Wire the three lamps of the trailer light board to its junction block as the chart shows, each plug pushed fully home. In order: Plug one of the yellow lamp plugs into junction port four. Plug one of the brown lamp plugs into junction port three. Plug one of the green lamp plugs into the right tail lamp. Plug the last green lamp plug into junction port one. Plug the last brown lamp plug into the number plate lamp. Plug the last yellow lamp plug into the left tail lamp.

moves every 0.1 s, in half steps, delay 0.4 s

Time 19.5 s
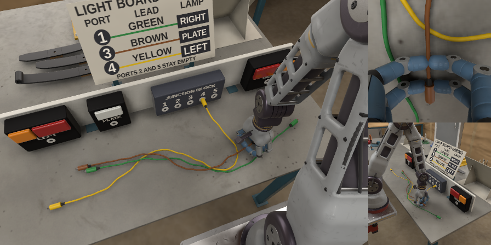C559 R560685338501600501446500584000t518492630i518506630m482511629r482487629e560532308

R471458514497480498500r500522486
R448452527493462496500
R430456535490444493500
R423464535490434491500
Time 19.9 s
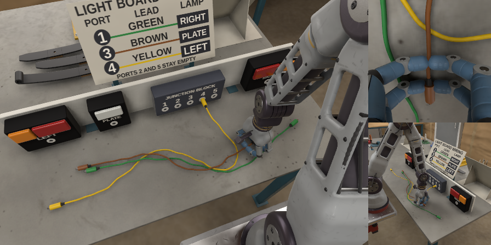C559 R560683338502600501444500583000t518492630i518506630m482511629r482487629e559531306

R424474531488430489500
R423484528491430489500
R422492527492430487500
R420496526495428487500
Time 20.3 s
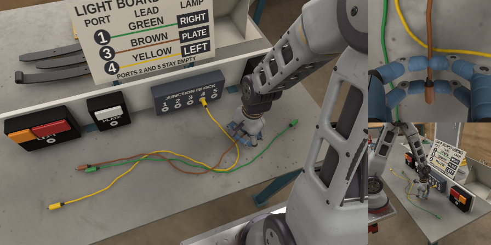C559 R549674343506600497422507562000t518492630i518506630m482511629r482487629e551528301

R417504526497430486500
R417512526499436487500
R427518530499448490500
R447522532500464493500t500514491
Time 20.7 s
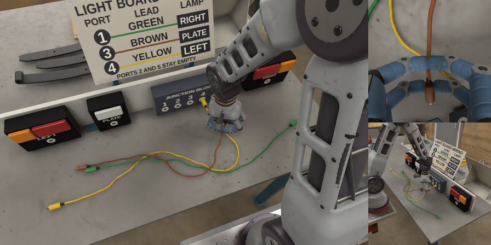C559 R533671349517598496403518516000t518493629i518504629m482511629r482487629e540531303

R470518526501480496500
R487510515
hold
hold
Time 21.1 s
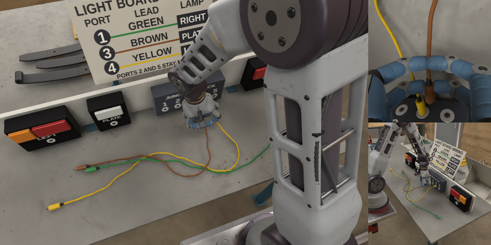C559 R518673355526596504407526475000t518493629i518504629m482511629r482487629e529536307

R501500498
hold
hold
R498500506502500501500
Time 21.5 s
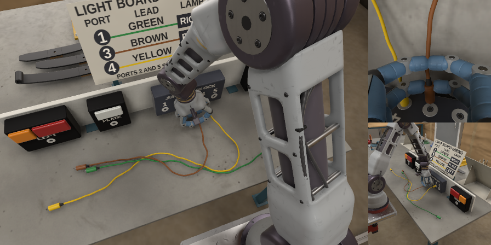C559 R515675358527596506409527470000t518494629i518504629m482511629r482487629e527538309

R498502511504500501500
R495502514504500501500
R495500514
R494498516
R493500517
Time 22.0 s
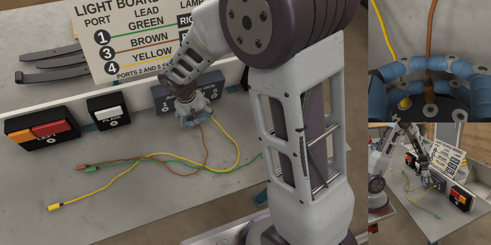C559 R515675359526596507408527470000t518494629i518504629m482511629r482487629e527538309

R492500519
R494498520
R492498519
R493498517
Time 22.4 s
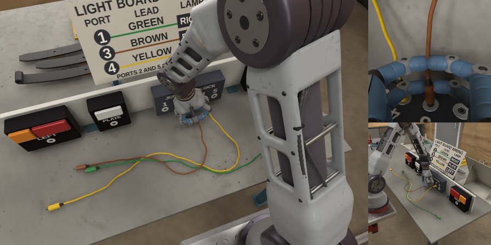C559 R514675362526596508408528471000t518494629i518504629m482511629r482487629e527539310

hold
hold
R497498505t500514490
R498498499m500478486
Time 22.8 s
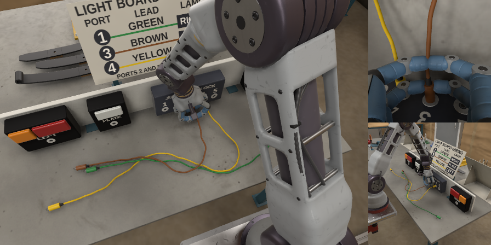C559 R513676364527596508409528471000t518494629i518504629m482511629r482487629e526540311

R499498497
R502498497i500478484
hold
hold
